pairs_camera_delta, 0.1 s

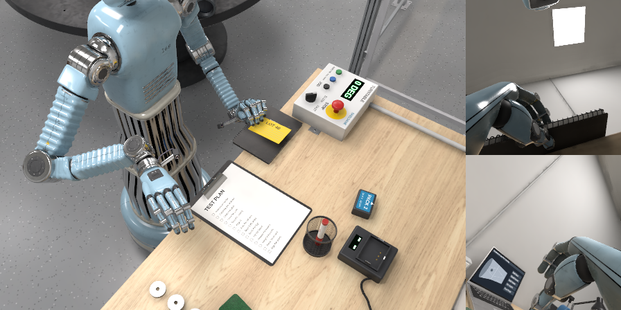R -124 164 1103, 34 92 20, 34 8 -94, 71, tips 16 46 128, 24 133 127, 6 133 127, -11 133 122, -27 136 107. L 73 -108 1539, 37 78 -51, -1 55 83, 9, tips 16 -77 126, 25 -101 127, 7 -103 127, -11 -104 122, -28 -101 107. Camera 1189, -1 -59 -81

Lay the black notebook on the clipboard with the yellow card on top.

R: position x=+0 y=+0 z=+0 grip=+1 thumb thumb_x=+0 thumb_y=+1 thumb_z=+0 index index_x=+0 index_y=+0 index_z=+0 middle middle_x=+0 middle_y=+0 middle_z=+0 ring ring_x=+0 ring_y=+1 ring_z=+0 little little_x=+0 little_y=+0 little_z=+0 | L: position x=-1 y=-12 z=-17 rotation rx=-1.6 ry=+0.4 rz=-0.3 grip=-9 thumb thumb_x=+1 thumb_y=-14 thumb_z=-6 index index_x=-1 index_y=+9 index_z=-2 middle middle_x=+0 middle_y=+4 middle_z=-1 ring ring_x=+0 ring_y=+2 ring_z=-1 little little_x=+1 little_y=+1 little_z=+0
